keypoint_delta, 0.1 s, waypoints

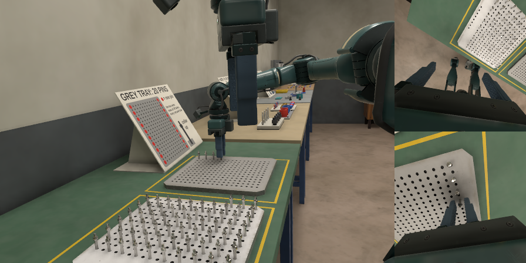R 62 282 1023, 0 100 0, 35 0 94, 20. L 53 50 393, 0 100 0, 3 0 100, 110. Base. Camera 319, -1 19 98, 100 7 0

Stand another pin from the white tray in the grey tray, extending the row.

R500470492499500500500500500 B500500500
